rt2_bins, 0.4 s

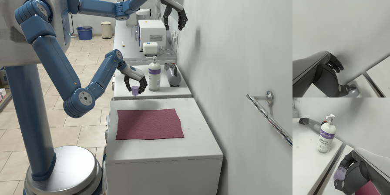R 565 -23 92, 0 16 -99, 100 3 1, 41, tips 22 35 176, 30 97 178, 5 98 178, -17 92 173, -39 95 155. L 827 104 457, 0 0 -100, -100 0 0, 60, tips 22 -26 177, 30 -107 178, 6 -107 178, -17 -108 173, -39 -111 155. Camera 511 -1548 828, 7 88 -47, 100 -8 0

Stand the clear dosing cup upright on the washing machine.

0 110 202 129 128 129 165 206 128 128 128 128 128 128 128 128 128 128 128 128 128 128 128 128 129 128 128 128 128 142 128 128 128 128 128 128 128 128 128 128 128 128 128 128 128
